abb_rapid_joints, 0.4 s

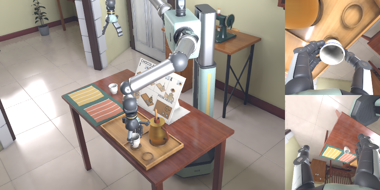R joints 149 55 -138 102 -78 34 -21, 511 -367 1080, 9 15 -98, -86 50 0, 126, tips 0 -75 145, 23 74 147, 0 74 147, -23 74 147. L joints 113 70 -134 70 -72 16 -29, 475 625 839, -1 -2 -100, 48 88 -2, 54, tips 0 36 145, 23 -28 146, 0 -36 147, -23 -29 146. Torso joints 674. Base. Camera 526 1853 1883, -8 -84 -53, -99 14 -8
T_ROB_R: MoveAbsJ [149.2,54.8,-138.1,101.6,-77.9,34.0,-20.7], vmax, fine, tool0;
T_ROB_R: g_MoveTo 126.1;
T_ROB_R: Set_thumb [0.0,-75.3,145.1];
T_ROB_R: Set_index [23.0,73.6,146.7];
T_ROB_R: Set_middle [0.0,73.6,146.7];
T_ROB_R: Set_ring [-23.0,73.6,146.7];
T_ROB_L: MoveAbsJ [113.4,69.6,-134.2,69.9,-72.3,15.8,-29.4], vmax, fine, tool0;
T_ROB_L: g_MoveTo 54.1;
T_ROB_L: Set_thumb [0.0,35.7,144.7];
T_ROB_L: Set_index [23.0,-28.1,145.9];
T_ROB_L: Set_middle [0.0,-36.1,147.0];
T_ROB_L: Set_ring [-23.0,-28.9,146.3];
Set_torso [674.2];
Set_base [0.0,0.0,0.0];

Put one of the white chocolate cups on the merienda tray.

T_ROB_L: MoveAbsJ [110.9,69.6,-133.8,69.8,-70.4,16.4,-29.0], vmax, fine, tool0;
T_ROB_L: g_MoveTo 39.1;
T_ROB_L: Set_thumb [0.0,17.8,141.0];
T_ROB_L: Set_index [23.0,-21.8,144.2];
T_ROB_L: Set_middle [0.0,-19.3,144.1];
T_ROB_L: Set_ring [-23.0,-21.6,144.3];
Set_base [-0.1,0.1,0.0];
